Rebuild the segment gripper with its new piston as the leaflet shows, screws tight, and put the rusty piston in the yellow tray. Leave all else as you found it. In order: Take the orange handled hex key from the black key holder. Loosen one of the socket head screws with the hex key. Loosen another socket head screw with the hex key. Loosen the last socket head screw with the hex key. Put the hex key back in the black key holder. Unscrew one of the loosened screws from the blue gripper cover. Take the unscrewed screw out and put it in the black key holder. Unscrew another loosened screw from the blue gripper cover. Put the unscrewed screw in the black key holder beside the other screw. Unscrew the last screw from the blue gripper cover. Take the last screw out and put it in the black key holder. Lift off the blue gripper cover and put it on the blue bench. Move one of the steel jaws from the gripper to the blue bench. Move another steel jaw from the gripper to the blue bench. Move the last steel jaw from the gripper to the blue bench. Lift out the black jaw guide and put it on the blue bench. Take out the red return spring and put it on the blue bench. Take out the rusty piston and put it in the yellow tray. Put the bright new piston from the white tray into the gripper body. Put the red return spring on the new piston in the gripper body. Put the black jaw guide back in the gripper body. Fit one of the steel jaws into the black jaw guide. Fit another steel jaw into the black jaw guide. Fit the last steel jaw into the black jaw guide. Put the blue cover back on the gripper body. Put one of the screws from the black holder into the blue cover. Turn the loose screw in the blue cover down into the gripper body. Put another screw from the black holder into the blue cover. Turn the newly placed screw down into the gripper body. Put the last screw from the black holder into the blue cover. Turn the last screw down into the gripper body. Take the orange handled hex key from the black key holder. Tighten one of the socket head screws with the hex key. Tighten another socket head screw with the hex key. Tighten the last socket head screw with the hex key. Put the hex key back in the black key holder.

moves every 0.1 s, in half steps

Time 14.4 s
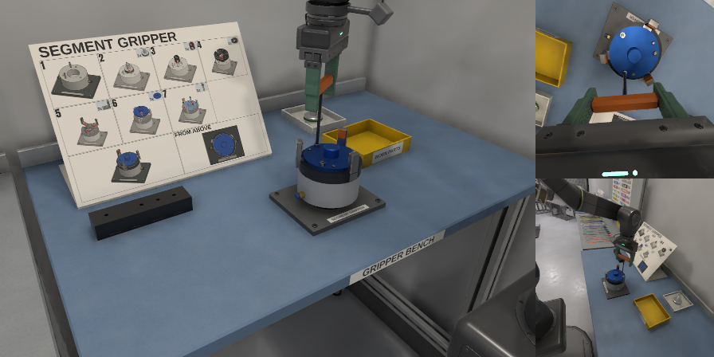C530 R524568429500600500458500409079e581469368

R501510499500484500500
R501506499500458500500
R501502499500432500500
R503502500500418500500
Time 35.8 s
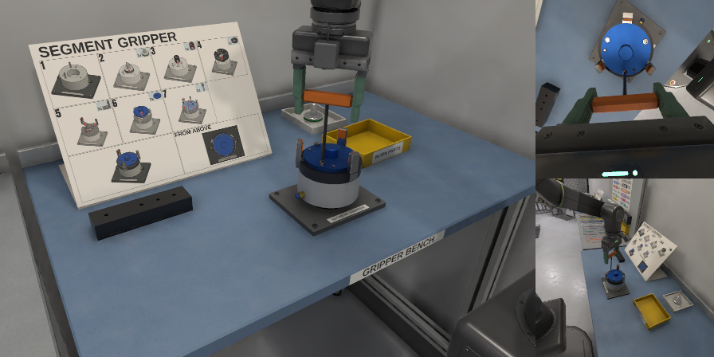C530 R524567412500600500590500456079e588466359

R503498500499610501500
R503498500500608500500
R503498497500600500500
R501500499500564500500
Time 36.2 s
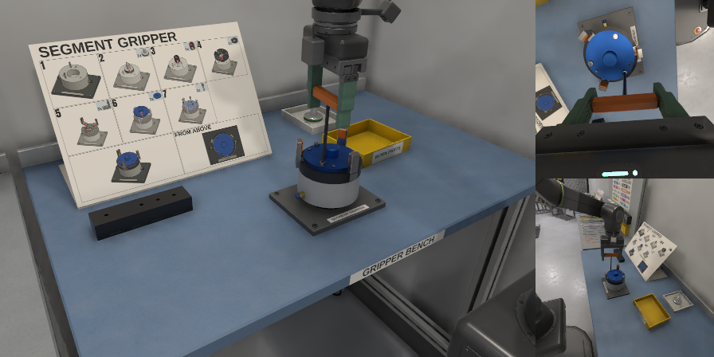C530 R524567412500600500540500408079e588466359

R501498499501524501500
hold
R501498499500500500500
hold
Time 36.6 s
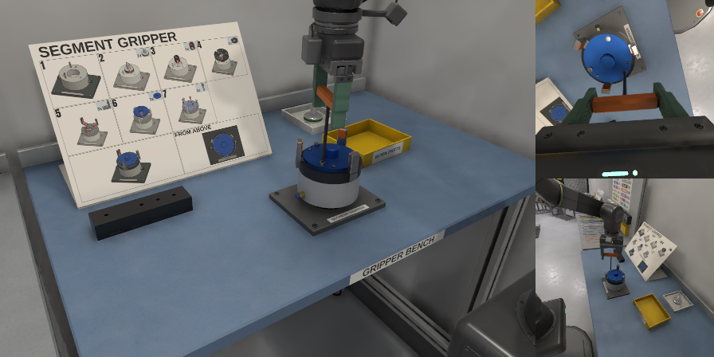C530 R524567412500600500522500402079e589466359

R501500501
R501502501
R501504501
R500508500500494500500
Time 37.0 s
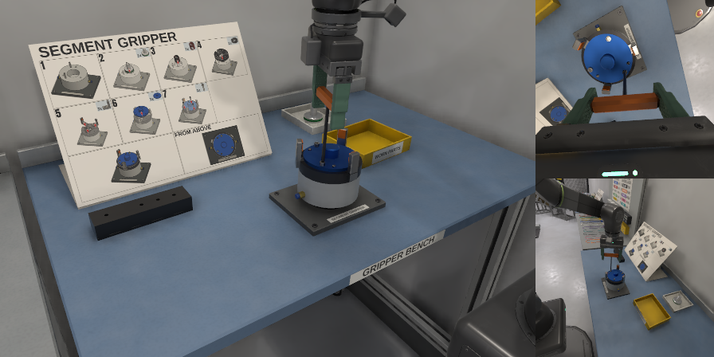C530 R524567412500600500522500402079e588466360

R501510499500482500500
R501506499500446500500
R501502499500412500500
R500500500500394500500
